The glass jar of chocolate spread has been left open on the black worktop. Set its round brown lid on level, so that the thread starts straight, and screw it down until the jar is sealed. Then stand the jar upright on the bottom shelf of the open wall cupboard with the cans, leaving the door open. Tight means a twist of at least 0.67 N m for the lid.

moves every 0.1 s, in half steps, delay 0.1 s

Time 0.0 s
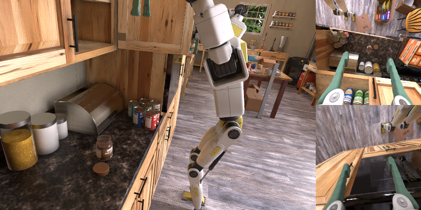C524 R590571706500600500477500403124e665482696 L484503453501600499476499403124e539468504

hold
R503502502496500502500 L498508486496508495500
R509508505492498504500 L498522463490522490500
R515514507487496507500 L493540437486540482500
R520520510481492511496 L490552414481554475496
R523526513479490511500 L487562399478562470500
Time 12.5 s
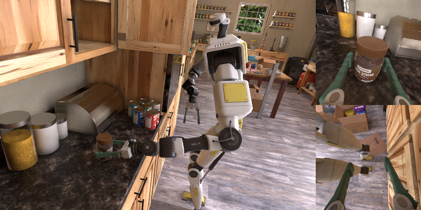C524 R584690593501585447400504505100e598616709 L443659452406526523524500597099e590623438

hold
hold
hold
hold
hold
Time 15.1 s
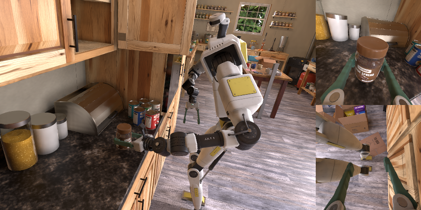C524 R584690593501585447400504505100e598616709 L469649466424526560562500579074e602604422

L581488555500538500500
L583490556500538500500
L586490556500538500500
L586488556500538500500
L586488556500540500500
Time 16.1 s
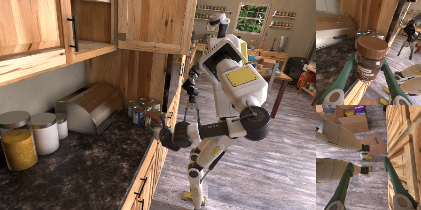C524 R584690593501585447400504505100e598616709 L514643496480526594598500521074e596582411

L587504561497536498500e459482491
L584520567494532498500e460494497
L576536568491526498500e459504501
L564550567488518496500e462516506
L554562567485512496500e475536513
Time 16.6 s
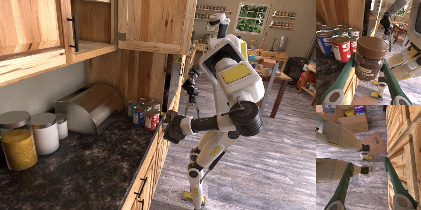C524 R584690593501585447400504505100e598616709 L536649514509531595600498491074e585582410

L547568567484508498500
L547570567484506498500
L547570567484506498500
L546572568484506498500
L544572567482506497500
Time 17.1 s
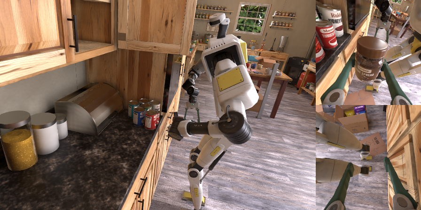C524 R584690593501585447400504505100e598617709 L549668532517543589599494484074e583600419

L544570567482506497500
L544568567484506498500
L546568568484506498500
L546568565484506498500e506572568
L546568565485506496500e505568572
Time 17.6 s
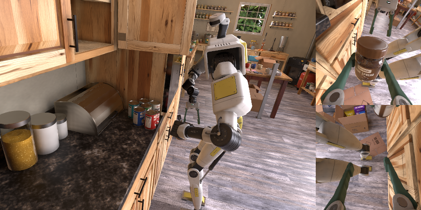C524 R584690593501585447400504505100e598617709 L561688551523555580597488480074e584620435

L544568567485506496500
L543568566484508498500
L544568564484508498500
L545560560487508497500
L544550551488508499500
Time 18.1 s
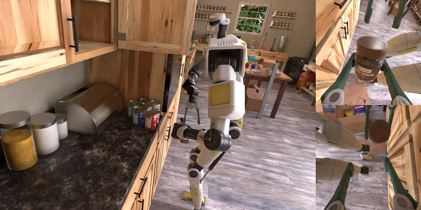C524 R584690593501585447400504505100e598617709 L574708570531564570595482475074e583635456

L540538540490510497500
L537528531492512497500
L532520524497512498500
L528514519497512498500
L517506508
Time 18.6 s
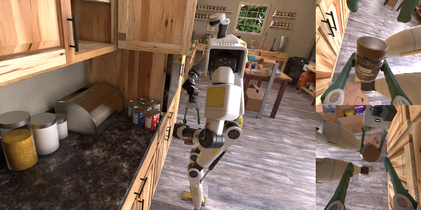C524 R584690593501585447400504505100e598617709 L584718579539568562591478466074e581641468

hold
L501496498
hold
R500504497
R500520487e500508490
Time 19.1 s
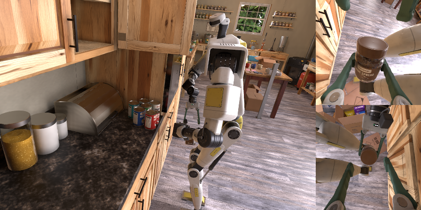C524 R584690593501585447400504505100e598617709 L586718580541568560591477465074e581641468

R500538477e503518480
R501544473e507526475
R501542473e507526475
R500534477e505520481
R499526484e504514485
